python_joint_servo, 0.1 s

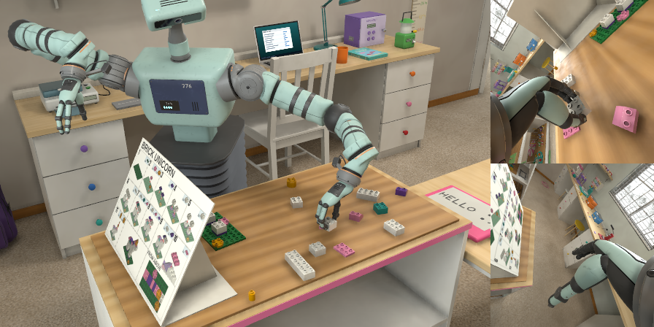R joints 135 74 -96 116 -118 86 -132, 515 -151 333, 3 0 -100, 100 0 3, 81, tips 13 -10 103, 18 89 104, 3 89 105. L joints 14 71 8 80 121 -81 -26, 484 517 66, 2 -2 -100, -79 61 -3, 28, tips 13 -18 104, 20 -59 105, 5 -59 105. Torso joints 174. Base. Camera 1596 545 797, -87 -20 -45, -20 98 -4
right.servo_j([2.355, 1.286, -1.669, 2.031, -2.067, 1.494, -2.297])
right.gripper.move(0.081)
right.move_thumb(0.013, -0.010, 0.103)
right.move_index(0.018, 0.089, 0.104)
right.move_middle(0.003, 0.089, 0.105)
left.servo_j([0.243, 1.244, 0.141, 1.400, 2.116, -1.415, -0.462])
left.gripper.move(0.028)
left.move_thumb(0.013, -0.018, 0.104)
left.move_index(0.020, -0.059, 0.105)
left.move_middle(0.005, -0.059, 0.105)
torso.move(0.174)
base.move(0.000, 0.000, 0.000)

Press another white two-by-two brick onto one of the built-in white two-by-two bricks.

left.servo_j([0.245, 1.249, 0.143, 1.399, 2.124, -1.420, -0.459])
left.gripper.move(0.013)
left.move_thumb(0.013, -0.024, 0.104)
left.move_index(0.019, -0.055, 0.104)
left.move_middle(0.005, -0.055, 0.104)
